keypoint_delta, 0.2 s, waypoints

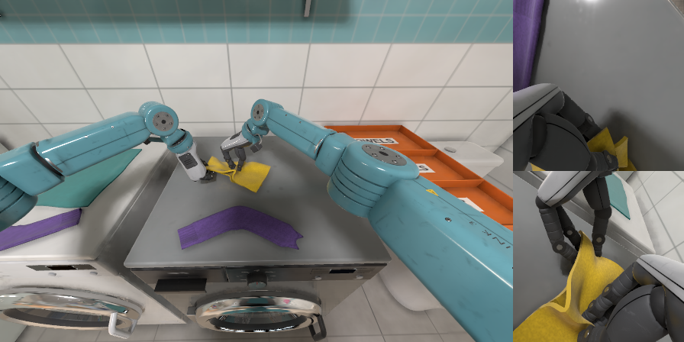R -76 369 460, -1 100 0, -93 -1 36, 4, tips 14 30 125, 21 49 125, 6 50 126. L -164 360 434, 15 67 72, -37 -64 67, 1, tips 15 -35 125, 21 -49 125, 4 -52 127. Base. Head 0 40. Camera 396, 0 65 76, 100 0 0

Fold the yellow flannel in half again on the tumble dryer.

R502503501514500495493500503t501491500i500524502m498526501 L499499500501501498498496504t504466483i498522489m501515491 B500500500 E501500
